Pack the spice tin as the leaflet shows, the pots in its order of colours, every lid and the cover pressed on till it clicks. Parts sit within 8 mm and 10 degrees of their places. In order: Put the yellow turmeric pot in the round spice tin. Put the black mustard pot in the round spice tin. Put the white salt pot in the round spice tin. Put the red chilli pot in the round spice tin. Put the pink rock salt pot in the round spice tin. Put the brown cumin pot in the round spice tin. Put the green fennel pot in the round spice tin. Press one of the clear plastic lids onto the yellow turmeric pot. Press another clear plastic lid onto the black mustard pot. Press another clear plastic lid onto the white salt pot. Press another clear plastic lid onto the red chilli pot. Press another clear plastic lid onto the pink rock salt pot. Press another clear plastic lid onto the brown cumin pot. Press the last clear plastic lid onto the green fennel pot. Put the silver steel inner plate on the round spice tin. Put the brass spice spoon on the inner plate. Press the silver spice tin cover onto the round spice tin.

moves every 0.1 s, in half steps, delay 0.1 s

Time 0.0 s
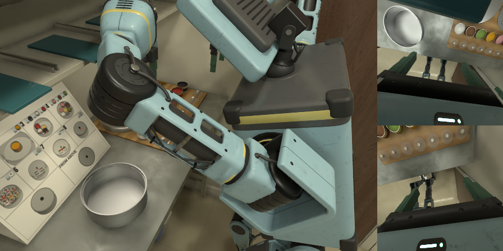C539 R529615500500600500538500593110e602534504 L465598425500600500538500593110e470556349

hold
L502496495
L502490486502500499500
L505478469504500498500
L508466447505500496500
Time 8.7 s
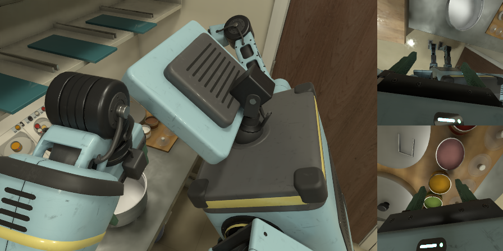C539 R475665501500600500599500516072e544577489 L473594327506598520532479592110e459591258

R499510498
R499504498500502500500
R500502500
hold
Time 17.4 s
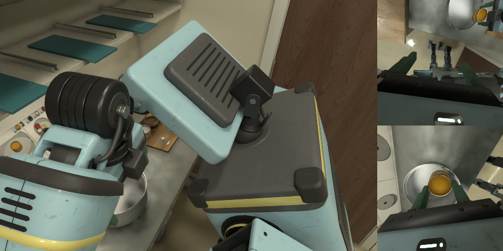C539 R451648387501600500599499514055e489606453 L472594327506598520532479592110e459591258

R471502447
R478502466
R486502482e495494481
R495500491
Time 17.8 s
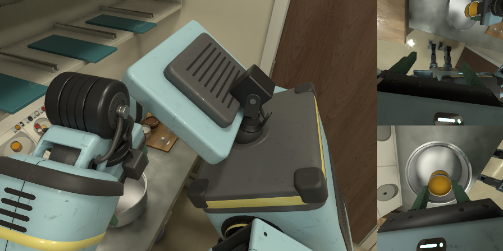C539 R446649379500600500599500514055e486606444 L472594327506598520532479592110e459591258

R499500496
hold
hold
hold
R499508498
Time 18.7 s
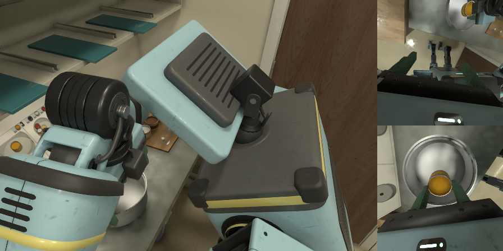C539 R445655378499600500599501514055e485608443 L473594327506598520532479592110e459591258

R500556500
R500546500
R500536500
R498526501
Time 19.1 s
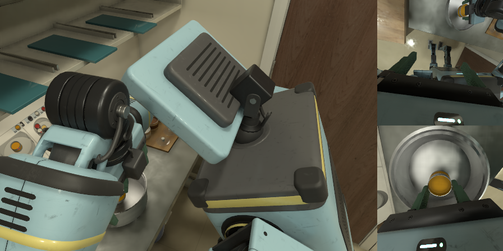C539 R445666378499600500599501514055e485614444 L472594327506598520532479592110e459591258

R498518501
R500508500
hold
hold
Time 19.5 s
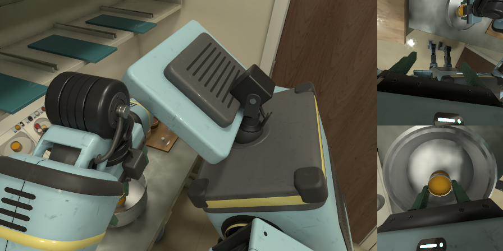C539 R445669378499600500599501514055e485617444 L473594327506598520532479592110e459591258

hold
R500502500500500500514
R500502500500500500504
hold
hold
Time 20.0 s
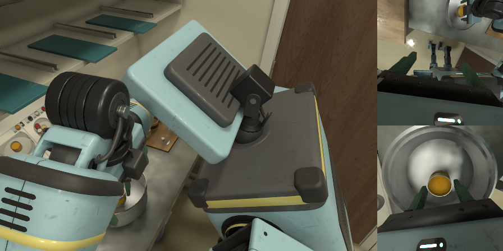C539 R445669378499600500599501514059e485617444 L473594327506598520532479592110e459591258

hold
hold
R499488498e499488498
R499474498e499480496
R502452499e502472499
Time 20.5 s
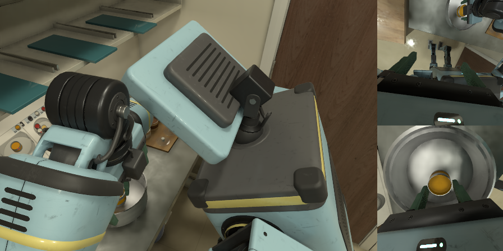C539 R445667377499600500599501514059e485616444 L472594327506598520532479592110e459592258

R503438503500500500513e502468499
R503440507e503470503
R506458515e507478512
R507464529e512476525
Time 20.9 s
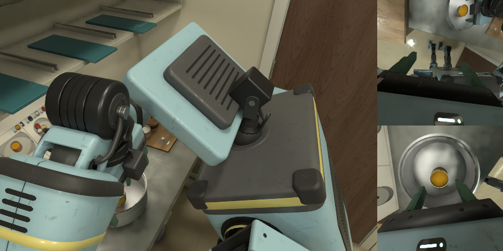C539 R446656378499600500599501514072e485610444 L473594327506598520532479592110e459592259

R511474545e515488539
R519488570e524502561
R527494590e536504581
R527498603e548502591
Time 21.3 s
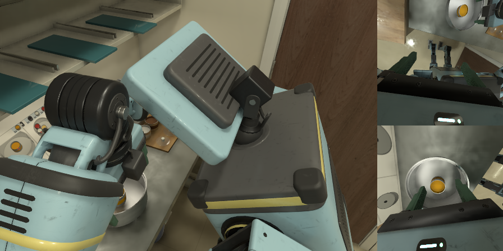C539 R449651390499600500599501514072e489607453 L472594326506598520532479592110e459592258

R527502603
R527502603
R530506604
R529502607
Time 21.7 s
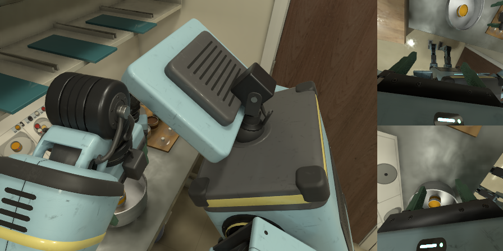C539 R455652413499600500599501514072e500609471 L472594327506598520532479592110e459591258

R529502609
R531502608e574506563
R531504608e579506559
R531504606e578506551
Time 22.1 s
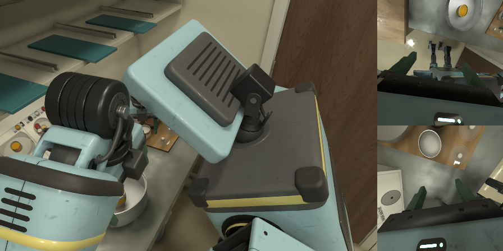C539 R462652436499600500599501514072e515611486 L472595327506598520532479592110e459591258

R531502602500498500500e574504542
R533504601
R534504603
R532504604
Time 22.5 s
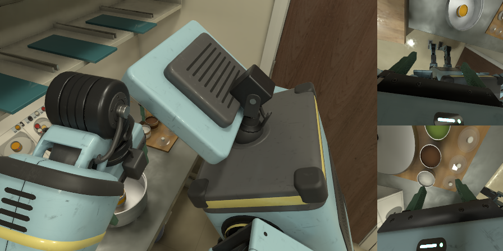C539 R469653458499600500599501515072e532613496 L473594327506598520532479592110e459591258

R530504604
R530506604
R531506606e559498514
R531504606
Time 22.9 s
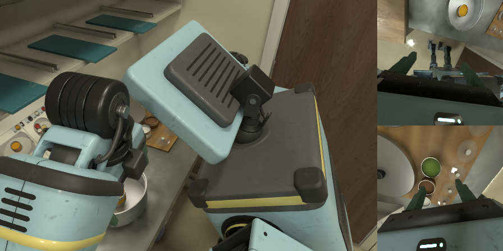C539 R475654480499600500599501515072e547615501 L473594327506598520532479592110e459591258

R529502607
R529504607
R528506605
R528506605
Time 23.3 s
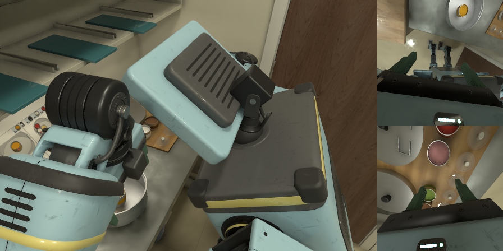C539 R482655503499600499599501515072e557615503 L473594327506598520532479592110e459592258

R530504604
R532506605
R532508605
R528510599502498499500e496496500
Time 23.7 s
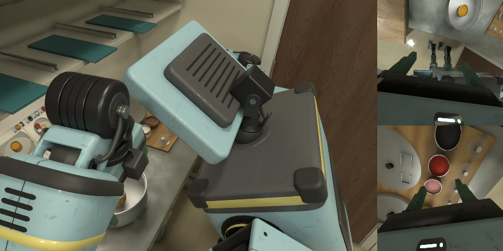C539 R488656526499600499599501515072e561616503 L473594327506598520532479592110e459592258

R523514587e485496499
R516518569e485498499
R511524551
R505520530
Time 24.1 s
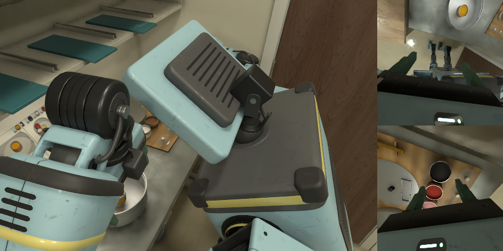C539 R493660543500600499599501516072e558616503 L472594327506598520532479592110e459591258

R501516513
hold
hold
hold
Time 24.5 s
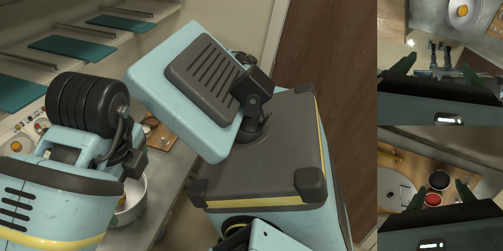C539 R494662546500600500599500516072e557617503 L473594327506598520532479592110e459591258

R499498498
hold
hold
hold
R500512500
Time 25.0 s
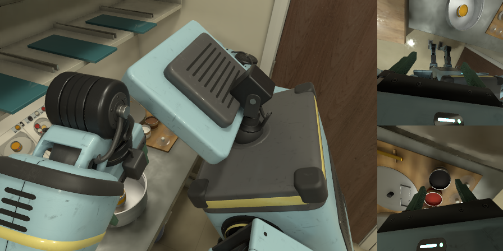C539 R494662546499600500599500515072e557617503 L473594327506598520532479592110e459591258

R500522500
R502524499
R502518499
R502512499
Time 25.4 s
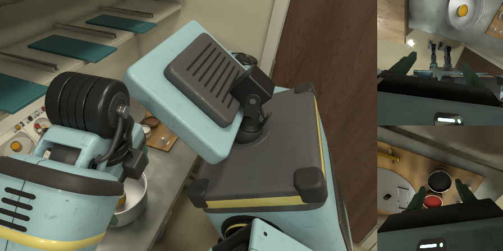C539 R494666546500600500599500516072e558618503 L473594327506598520532479592110e459591258

hold
R501500502
R501500502500502500472
hold
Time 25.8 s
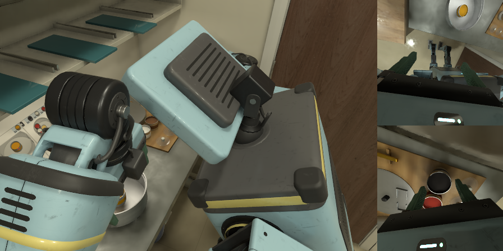C539 R494667546499600500599500515064e558618503 L473594327506598520532479592110e459591258

hold
hold
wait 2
R500492500
R500482500
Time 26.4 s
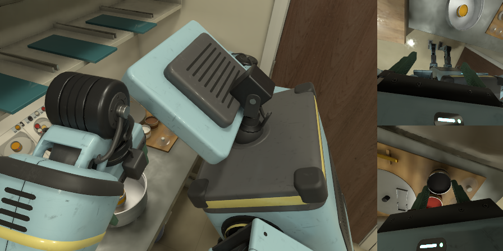C539 R494667546500600500599500515055e558618503 L473594327506598520532479592110e459591258

R499466498
R501456497
R501454497
R499458498
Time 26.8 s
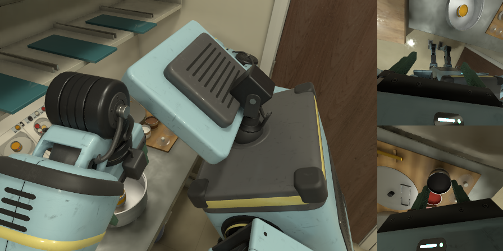C539 R494660546499600500599501515055e558617503 L473594327506598520532479592110e459591258

R500470500
R500484500
R500494500
hold
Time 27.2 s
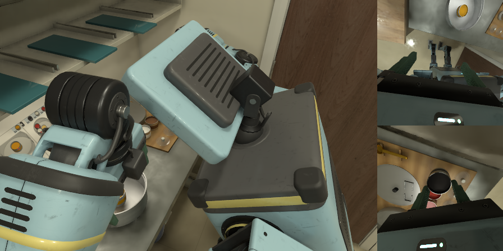C539 R494654546499600500599500515055e557615503 L473594327506598520532479592110e459591258

hold
R498496490500498500500
R495494476500496500500
R491490456500492500500
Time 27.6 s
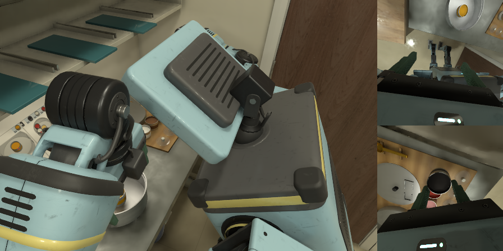C539 R494654544500600500599500516055e557615503 L473594327506598520532479592110e459591258

R488486436500488500500
R483482417500484500500e520496503
R480482400497482499500e513492501
R480484394497482499500
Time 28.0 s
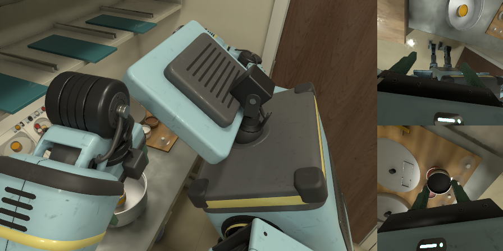C539 R491651529499600501597500525055e561615503 L473594327506598520532479592110e459591258

R485488394497482499500
R483492395498482501500
R480492394500482500500
R479494392500482500500
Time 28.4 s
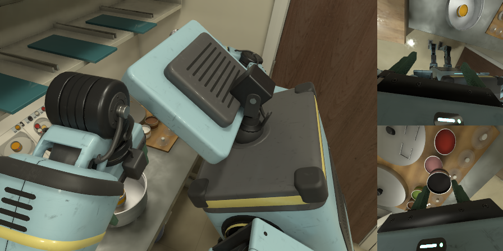C539 R487648507499600500593500538055e562615503 L473594327506598520532479592110e459591258

R480496394498482501500e471492498
R478500395497482499500e465490499
R478500395499482498500e455490494
R478500395500482500500
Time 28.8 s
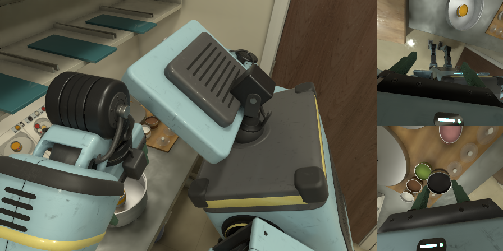C539 R483648484500600500587500550055e556613502 L473594327506598520532479592110e459591258

R478496395498482501500
R479498397498482501500
R479500397500482500500
R479502397500484500500e429488476
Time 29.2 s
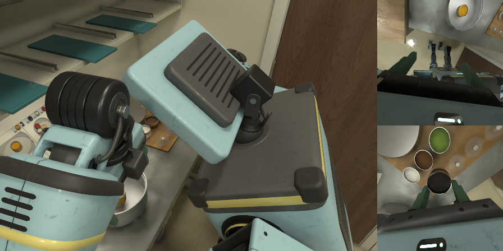C539 R478648462500600500579500561055e544612500 L473594327506598520532479592110e459591258

R478504395498484501500e429486472
R479502392498482501500e424488465
R479500392500480500500e416490455
R478500393500482500500e419490452
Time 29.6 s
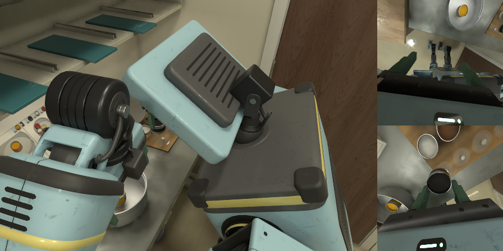C539 R474648439500600500571500571055e528610494 L473594327506598520532479592110e459591258

R477500391498482501500e421490445
R479500392498482501500e421488436
R482500393500482500500
R481500396500482500500
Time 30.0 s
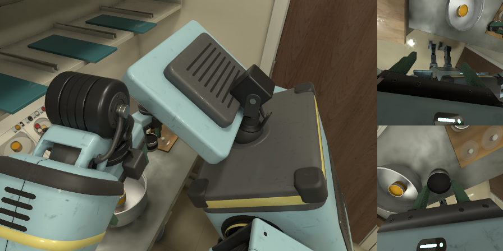C539 R469648416500600500560500580055e510607482 L473594327506598520532479592110e459591258

R481500396498482501500
R481500396498482501500
R480500398500484500500
R481500402500484500500e452490416
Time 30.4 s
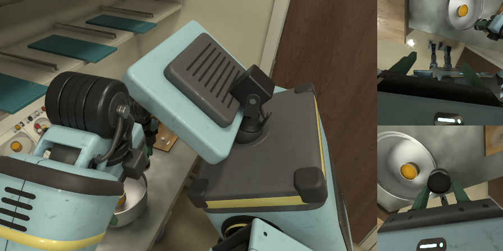C539 R465648393500600500549500587055e496606465 L473594327506598520532479592110e459591258

R482500410500484500500e463490422
R486500426499488503500e475490435
R489500444499492503500e480498450
R494498464498494501500e489500466
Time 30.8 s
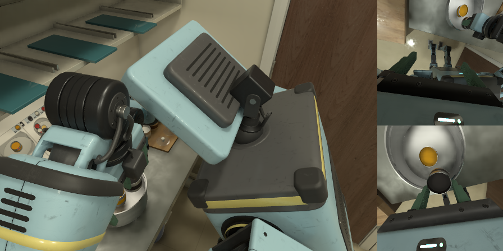C539 R461649375500600500540500591055e488604448 L472594326506598520532479592110e459591258

R496498478500496500500
R498500490500498500500
hold
R500500500
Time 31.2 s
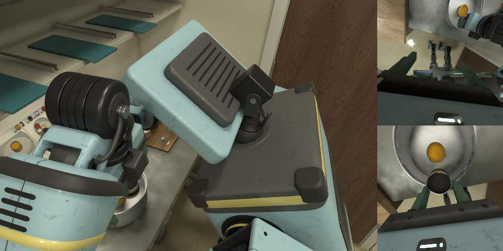C539 R461648371500600500538500592055e486604443 L473594327506598520532479592110e459591258

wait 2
R503508501
R503520503
R501538504
R501552504
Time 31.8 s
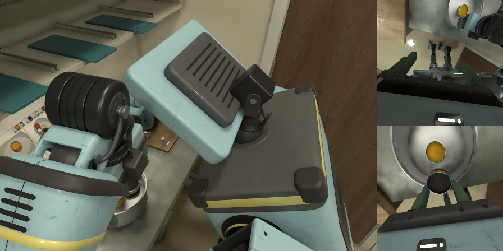C539 R461651371500600500538500592055e486606444 L473594327506598520532479592110e459591258

R503560503
R503558501
R500548500
R499536498
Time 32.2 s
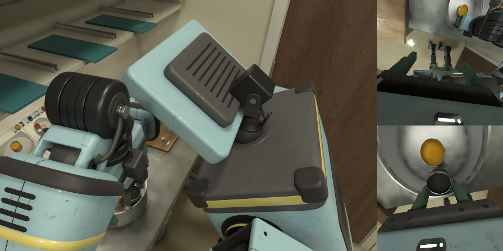C539 R461662372500600500538500592055e485613445 L472594327506598520532479592110e459591258

R500524500
R500516500
hold
hold
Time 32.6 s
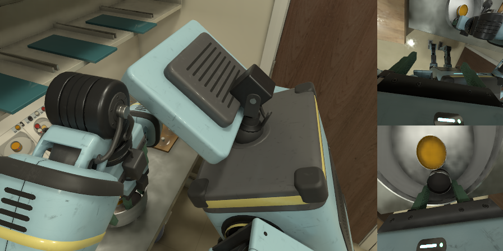C539 R461668372500600500538500592055e485616445 L473594327506598520532479592110e459591258

hold
R500500500500500500514
R500500500500500500504
hold
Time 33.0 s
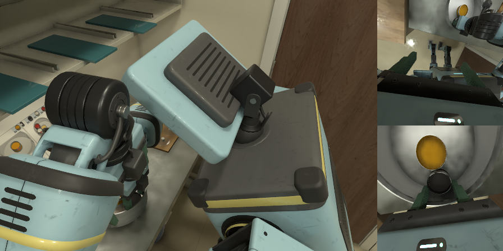C539 R461669372500600500538500592063e485616445 L473594327506598520532479592110e459591258

hold
hold
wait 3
R500490500e500486500
R500478500
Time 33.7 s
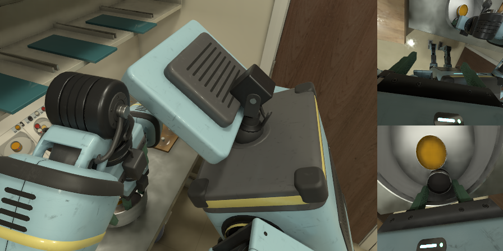C539 R461669372500600500538500592059e485615445 L473594327506598520532479592110e459592258

R502456499
R502442499
R501444504
R500456511500498500513
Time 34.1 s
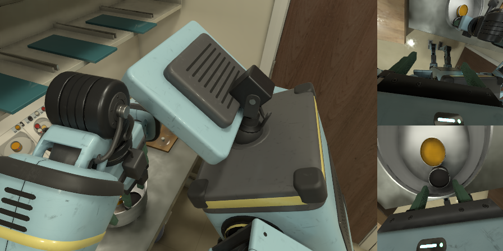C539 R461660372500600500538500592059e486611445 L473594327506598520532479592110e459592259

R498470518500494500500
R497480525500486500500
R496488545500478500500
R494490567500472500500
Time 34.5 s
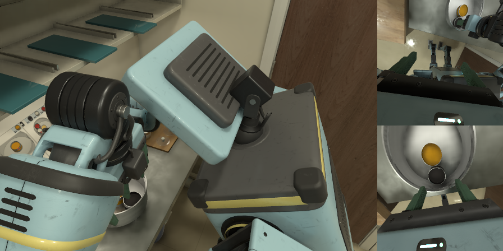C539 R461653375500600500533500594072e487608447 L473594327506598520532479592110e459592258

R494498584500466500500e531502568
R494504595500464500500
R495508597502464499500
R493508593502464499500
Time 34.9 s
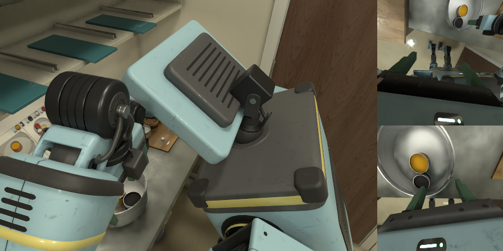C539 R460652392499600499510501600072e493609461 L473594327506598520532479592110e459591258

R491506592500462500500
R492506591500462500500
R494506590502462499500
R494506590502462499500
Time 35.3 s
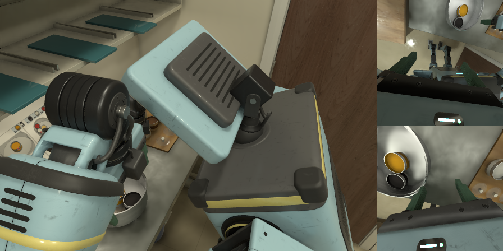C539 R458654412500600499482501598072e502612474 L473594327506598520532479592110e459591258

R492506591500464500500e548502546
R493508593500464500500
R493510597500464500500
R493514597502466499500
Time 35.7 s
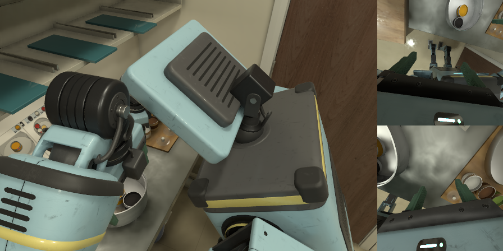C539 R457655432500600499456500590072e512614484 L473594327506598520532479592110e459591258

R493514582503468501500
R494514562501472502500
R496516540500478500500
R497518525500486500500
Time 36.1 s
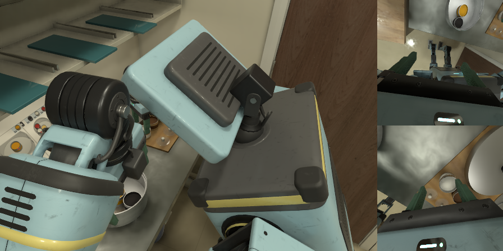C539 R456658449500600500436500577072e520617490 L473594327506598520532479592110e459591258

R499516513500492500500
R498514507
R499510503
hold
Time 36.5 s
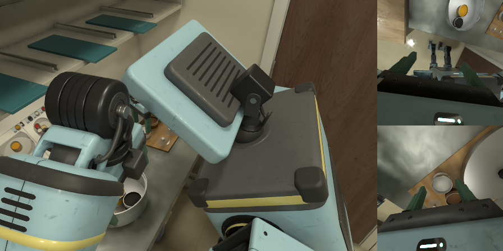C539 R455662453500600499431500572072e522618491 L473594327506598520532479592110e459591258

R501500497
hold
hold
hold
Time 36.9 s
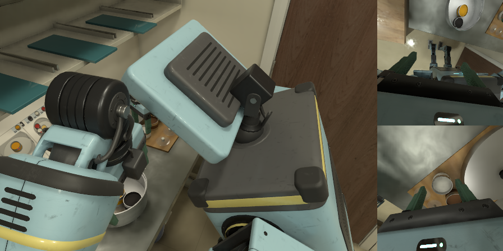C539 R455662453500600500431500572072e522619491 L473594327506598520532479592110e459591258

R500506500
R500512500
R499518503
R499520503
R499518503
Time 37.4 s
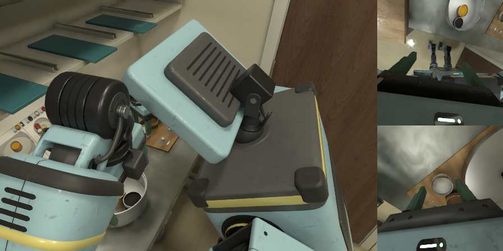C539 R455664453500600500431500572072e522620491 L473594327506598520532479592110e459591258

R498512501
R500506500
R500502500
hold
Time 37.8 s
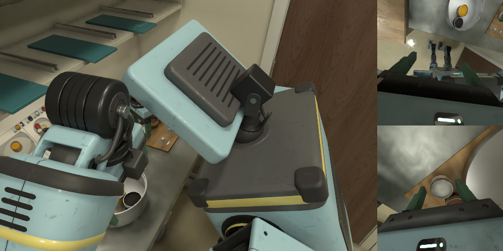C539 R455667453500600500431500572072e522621491 L473594327506598520532479592110e459591258

R500500500502500499472
hold
hold
hold
